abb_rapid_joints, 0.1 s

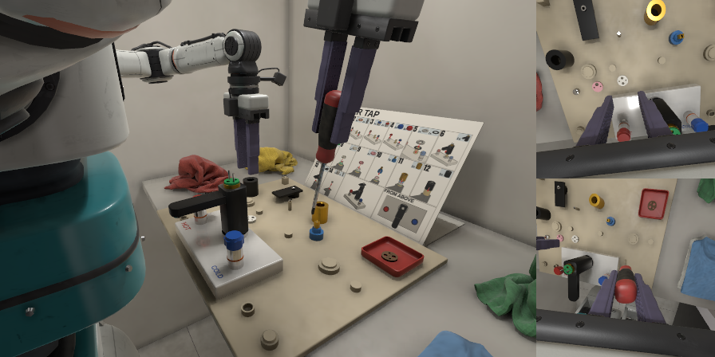R joints 115 42 -91 109 -63 87 -111, 395 -111 303, 0 21 -98, 0 -98 -21, 29. L joints 88 44 -83 114 92 -95 69, 408 171 167, -1 0 -100, 0 -100 0, 44. Torso joints 356. Base. Camera 117 -397 382, 49 79 -36, 85 -53 -2
T_ROB_R: MoveAbsJ [114.6,42.2,-90.6,109.2,-62.8,87.5,-111.2], vmax, fine, tool0;
T_ROB_R: g_MoveTo 28.6;
T_ROB_L: MoveAbsJ [88.5,44.4,-83.5,113.7,91.6,-95.5,69.4], vmax, fine, tool0;
T_ROB_L: g_MoveTo 43.9;
Set_torso [356.2];
Set_base [0.0,0.0,0.0];

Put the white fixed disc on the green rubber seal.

T_ROB_R: MoveAbsJ [114.3,42.3,-90.8,109.5,-63.1,87.1,-111.2], vmax, fine, tool0;
T_ROB_R: g_MoveTo 0.3;
T_ROB_L: MoveAbsJ [85.1,45.1,-86.5,113.8,87.0,-91.5,68.6], vmax, fine, tool0;
Set_torso [359.7];
Set_base [-0.2,0.0,0.0];
